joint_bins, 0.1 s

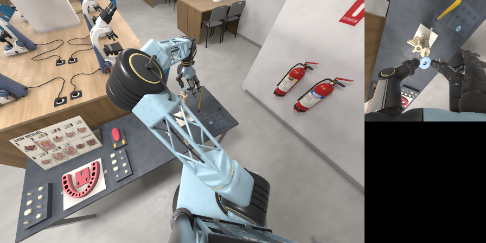R joints -71 52 -72 96 53 72 101, 681 301 405, 2 0 -100, -41 -91 -1, 25, tips 0 -26 175, 30 97 176, 0 23 177, -30 95 176. Torso joints 580. Camera 9 215 998, 54 9 -84, 16 -99 0

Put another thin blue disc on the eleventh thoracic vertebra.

128 128 128 128 128 128 128 17 128 128 128 128 128 128 128 128 128 128 128 128 128
